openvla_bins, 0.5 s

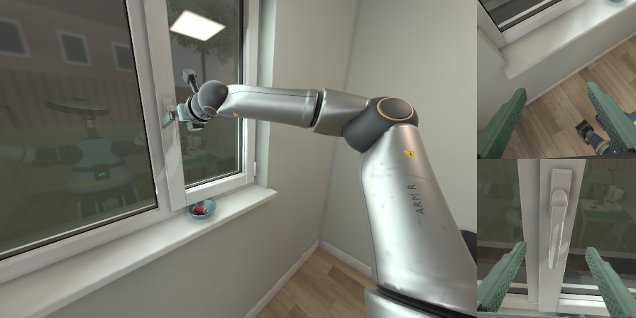R -190 -111 506, -62 6 78, 77 -17 62, 78. L -395 60 19, -7 62 78, 98 -9 16, 80. Camera 422, 0 -96 -27

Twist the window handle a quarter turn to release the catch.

105 150 162 128 128 128 134 128 128 128 128 128 128 255
